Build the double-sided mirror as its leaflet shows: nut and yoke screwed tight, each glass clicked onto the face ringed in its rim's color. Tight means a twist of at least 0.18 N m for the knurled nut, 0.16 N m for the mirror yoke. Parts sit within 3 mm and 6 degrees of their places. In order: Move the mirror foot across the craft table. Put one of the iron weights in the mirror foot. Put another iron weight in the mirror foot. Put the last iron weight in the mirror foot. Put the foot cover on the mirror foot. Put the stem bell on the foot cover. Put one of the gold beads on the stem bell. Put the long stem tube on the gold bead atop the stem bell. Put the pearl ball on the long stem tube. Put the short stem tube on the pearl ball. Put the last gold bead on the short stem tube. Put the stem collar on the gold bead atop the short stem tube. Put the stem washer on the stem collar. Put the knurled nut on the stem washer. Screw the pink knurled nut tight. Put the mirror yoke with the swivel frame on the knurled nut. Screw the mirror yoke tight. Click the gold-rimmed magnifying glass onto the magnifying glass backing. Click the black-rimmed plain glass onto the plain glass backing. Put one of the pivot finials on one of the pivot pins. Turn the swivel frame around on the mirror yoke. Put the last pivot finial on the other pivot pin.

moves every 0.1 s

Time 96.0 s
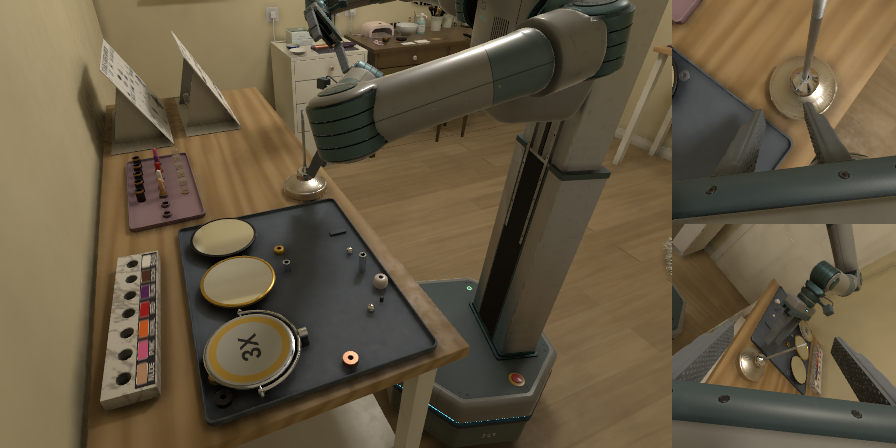C535 R499576563520533408443428461128e564540656 L487629490458589518539500592051e507558394

L478503438500481500500e519499457
L479502440500478500494e518499463
L480502442499477500500e516499470
L481502444499476500500e515500473
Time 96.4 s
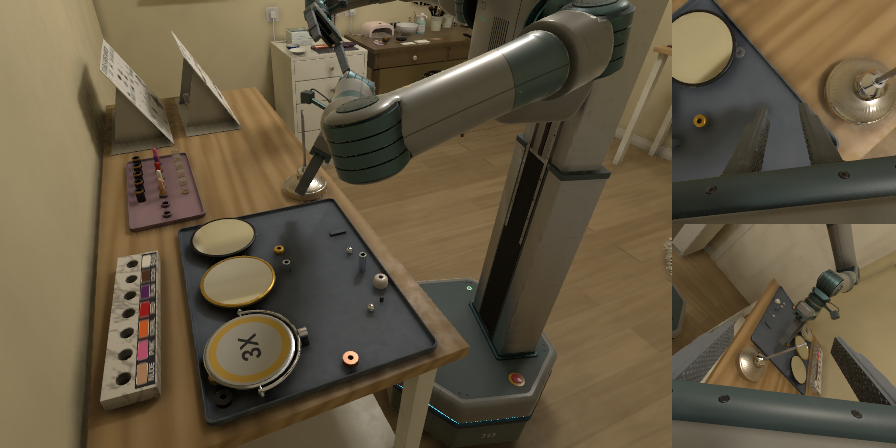C535 R499576563520533408443428461128e564540656 L480630470456589508516499599040e513558380

L482502445499476500500e515501475
L482502445500477501500e516501476
L482502443500477501500e517501476
L481504441500477500503e517500477
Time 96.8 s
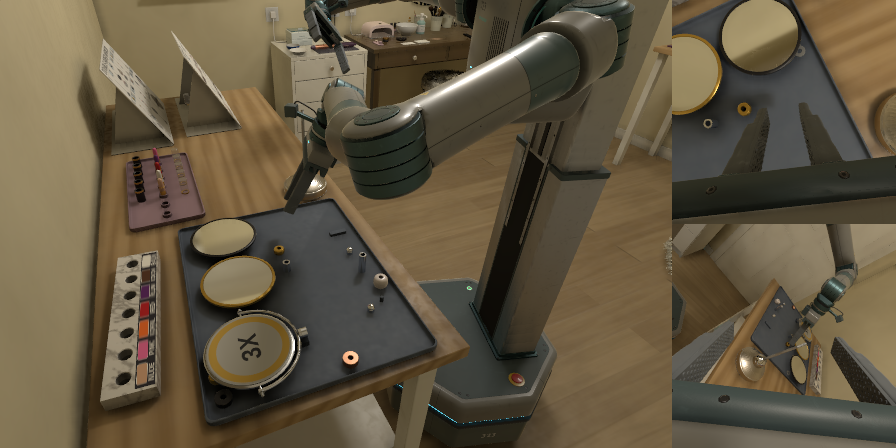C535 R499576563520533408443428461128e564540656 L473631451455589495489500599040e519558371

L483512447500480500500e516504480
L487522459499484500496e512510487
L493529475499490500500e507515496
L498529488
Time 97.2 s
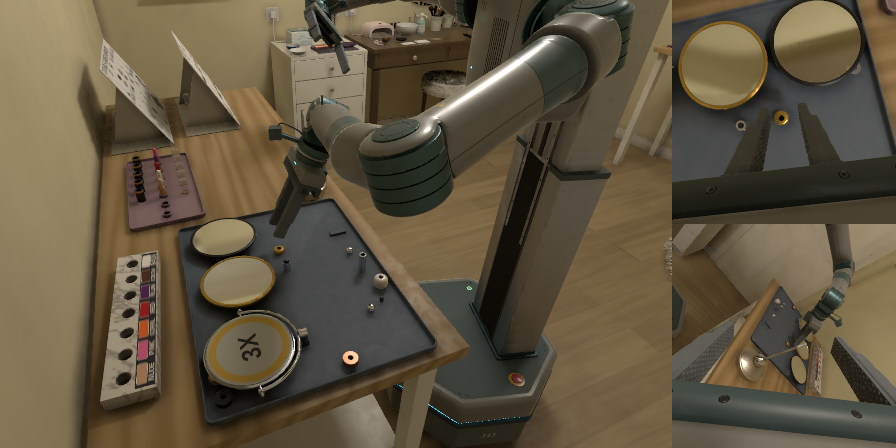C535 R499576563520534408443428461128e564540656 L468638436458589486469500595037e524560366

L501522495
L501512498500500501500
hold
hold
